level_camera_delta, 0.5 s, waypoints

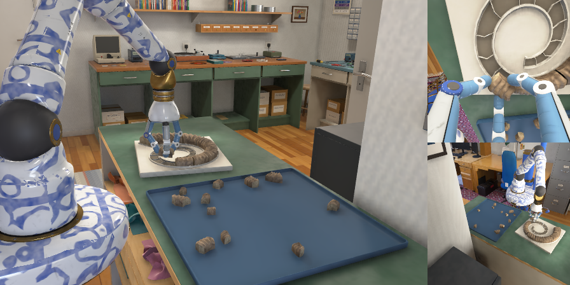R -136 380 1057, 0 100 -1, 96 0 -28, 31, tips 0 -22 146, 21 12 147, -21 12 146. Base. Camera 441, 1 32 95, 100 -2 0

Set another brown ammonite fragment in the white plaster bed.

R501520499500500500485t500503500i490498497m509499497 B500500500
